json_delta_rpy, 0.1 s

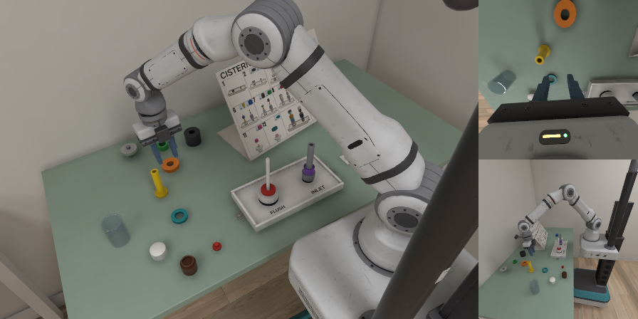R 546 358 958, -8 -2 -100, 12 -99 1, 35. Base. Camera -195 442 1627, 66 -27 -70, -43 -90 -7

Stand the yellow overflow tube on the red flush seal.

{"arm": {"position": {"x": 5.0, "y": 11.8, "z": -8.8}, "rotation": {"roll": 0.3, "pitch": -1.2, "yaw": 1.6}}}
